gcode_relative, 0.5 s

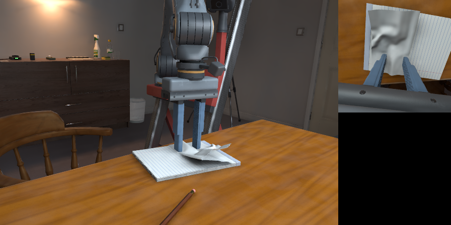R 492 540 21, 0 0 -100, 97 -23 0, 40. Camera 950 1007 264, -63 -74 -24, -77 64 3

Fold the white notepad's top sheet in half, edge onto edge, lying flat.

G91 G1 X1.6 Y-0.5 Z7.0 A0.0 B0.0 C0.0 S40.0
